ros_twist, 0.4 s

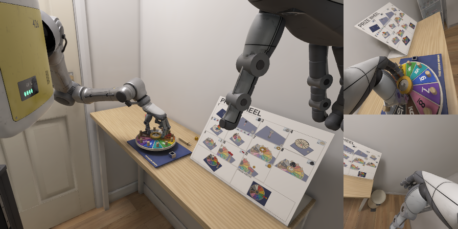R 514 -333 438, 0 0 -100, 100 0 0, 104, tips 9 -10 133, 25 112 135, 7 113 135, -11 113 131. L 448 341 67, 1 1 -100, -94 35 0, 48, tips 13 -18 134, 26 -83 136, 7 -82 135, -11 -47 60. Base. Camera 359 -525 519, 17 91 -38, 99 -16 5

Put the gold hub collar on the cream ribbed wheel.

right_twist: {linear: {x: 0.000, y: 0.000, z: 0.000}, angular: {x: 0.00, y: 0.00, z: 0.00}}
right_gripper: {position: 0.104}
right_thumb: {thumb_x: 0.000, thumb_y: 0.000, thumb_z: 0.000}
right_index: {index_x: 0.000, index_y: 0.000, index_z: 0.000}
right_middle: {middle_x: 0.000, middle_y: 0.000, middle_z: 0.000}
right_ring: {ring_x: 0.000, ring_y: 0.000, ring_z: 0.000}
left_twist: {linear: {x: 0.000, y: 0.000, z: -0.006}, angular: {x: 0.00, y: 0.00, z: 0.00}}
left_gripper: {position: 0.050}
left_thumb: {thumb_x: 0.000, thumb_y: 0.055, thumb_z: 0.010}
left_index: {index_x: 0.003, index_y: -0.029, index_z: 0.004}
left_middle: {middle_x: 0.001, middle_y: -0.027, middle_z: 0.007}
left_ring: {ring_x: 0.000, ring_y: 0.000, ring_z: 0.000}
cmd_vel: {linear: {x: 0.000, y: 0.000}, angular: {z: 0.000}}
